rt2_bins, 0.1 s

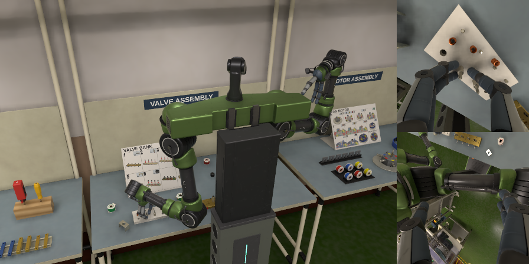R 163 -449 1515, -18 50 -85, 36 -77 -53, 126, tips 0 -75 146, 12 74 147, -12 74 147. L 326 355 854, 0 0 -100, 64 -76 0, 15, tips 0 17 145, 12 -15 147, -12 -15 147. Base. Camera -1059 483 2111, 84 -26 -48, -30 -95 0

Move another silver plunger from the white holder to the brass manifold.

0 128 128 128 128 128 128 0 128 128 128 128 128 128 128 128 128 128 128 128 128 128 128 241 128 127 128 128 129 128 128 129 128 128 128 128
